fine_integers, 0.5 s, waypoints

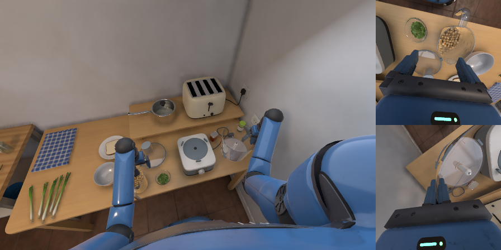R 442 -496 246, 2 7 -100, 34 94 7, 7. L 464 156 218, 0 0 -100, 0 100 0, 94. Base. Camera 104 -20 981, 59 -15 -79, -25 -97 0
44153,-49555,24583,5458,30815,1115,730,46360,15605,21756,-1,-31407,-14,9400,0,0,0

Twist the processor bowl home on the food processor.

50071,-31066,25989,6132,30686,1440,41,46336,15674,21756,0,-31414,-1,9400,-10,-13,-1
